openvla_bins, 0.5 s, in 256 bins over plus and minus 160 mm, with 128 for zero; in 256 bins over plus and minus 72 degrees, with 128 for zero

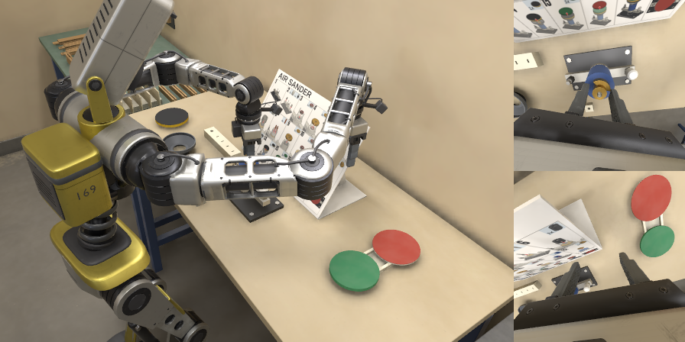R 224 -46 1217, -1 79 62, 40 57 -72, 71. L -23 -44 1321, -1 79 62, 21 61 -77, 37. Base. Camera 934, 0 -79 -62

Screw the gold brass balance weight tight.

128 128 128 128 128 128 164 128 128 128 129 46 63 86 128 128 128
